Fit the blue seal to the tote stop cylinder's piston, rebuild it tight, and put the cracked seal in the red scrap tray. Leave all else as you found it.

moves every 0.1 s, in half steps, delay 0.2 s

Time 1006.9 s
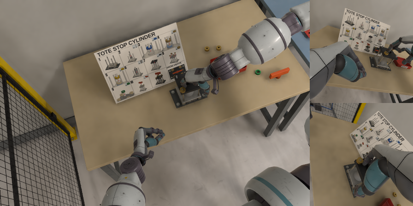C563 R514801413500600500411500545054t521507653i520610654m509554593e641710442 L470803362564564542555499417000t525451653i525436655m509444579e449711220

R470500463e458498497
R457502478i501504499
R443496495
R452498506i500509499
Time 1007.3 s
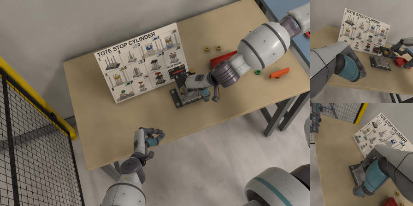C563 R508801405500600500410500545050t522507653i522603655m509554593e633711441 L470803362564564542555499417000t525451653i525436655m509444579e449711220

R476500505
Ri500501500
Ri500499500
hold
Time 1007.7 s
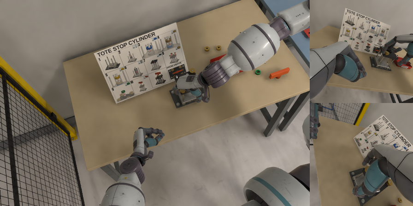C563 R503801406500600500411501545054t522508653i522610654m509554593e628711440 L470803362564564542555499417000t525451653i525436655m509444579e449711220

hold
R498480499t500503500i500496500
R499458502t500506500i500492500e503470497
R503438508500506500500t500509500i500490500e512454497
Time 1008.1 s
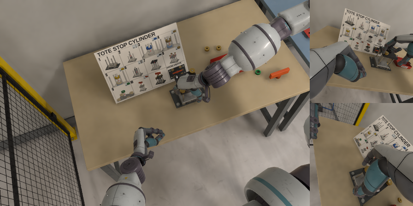C563 R503799406500600500411500545053t522508653i522608654m509554593e628711440 L470803362564564542555499417000t525451653i525436655m509444579e449711220

R507430518500512500500t500511500i500489500e517452496
R514432543500516500500t500511500i500489501
R525446569500518500500t500509500i500495500
R529464591500520500500t500502500i500496500e549482503
